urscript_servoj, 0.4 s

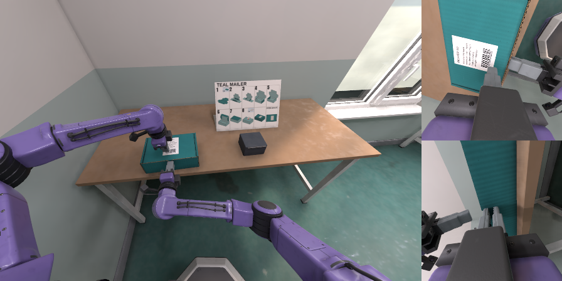R joints 47 -9 93 81 -59 94 -32, 516 193 66, 97 16 -20, -20 -3 -98, 10. L joints 114 45 64 99 -59 -87 -5, 562 213 130, 19 3 -98, -97 -16 -19, 0. Torso joints 695. Base. Head 1 45. Camera 132 1 613, 71 1 -70, 1 -100 0
servoj([0.8229, -0.1489, 1.6248, 1.4084, -1.0339, 1.6392, -0.5662]) # right
rq_move(227) # right
servoj([1.9915, 0.7903, 1.1130, 1.7200, -1.0261, -1.5237, -0.0819]) # left
rq_move(255) # left
set_torso([0.695])
set_base([0.000, 0.000, 0.0000])
set_head([0.0115, 0.7809])

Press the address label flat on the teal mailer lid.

servoj([0.8046, 0.0013, 1.6228, 1.6880, -1.0972, 1.7862, -0.6963]) # right
servoj([2.1550, 1.0772, 1.0763, 1.9287, -0.9601, -1.6742, -0.1038]) # left
rq_move(123) # left
set_base([0.000, 0.000, -0.0006])
